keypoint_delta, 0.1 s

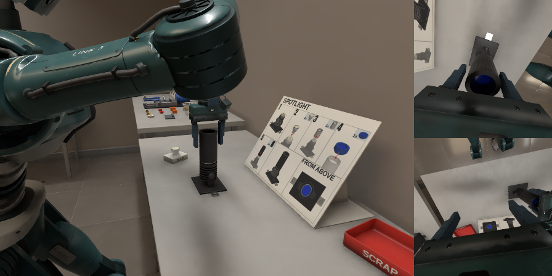R -7 88 577, 0 100 0, -33 0 94, 110. L 4 269 808, 0 100 0, -93 0 -36, 73. Base. Camera 419, 0 30 95, 100 0 0

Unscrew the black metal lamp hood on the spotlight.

R500500500 L500500501499500501501500496 B500500500
